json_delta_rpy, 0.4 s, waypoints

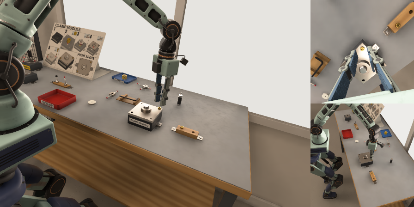R 491 -231 104, 0 0 -100, -38 -93 0, 28. Base. Camera -116 -554 468, 76 43 -49, 54 -83 11

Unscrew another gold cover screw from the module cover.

{"arm": {"position": {"x": 1.6, "y": -0.8, "z": -27.6}, "rotation": {"roll": -0.1, "pitch": 0.1, "yaw": 0.3}}, "base": {"forward": -0.1, "left": 0.2, "turn_left": 0.0}}
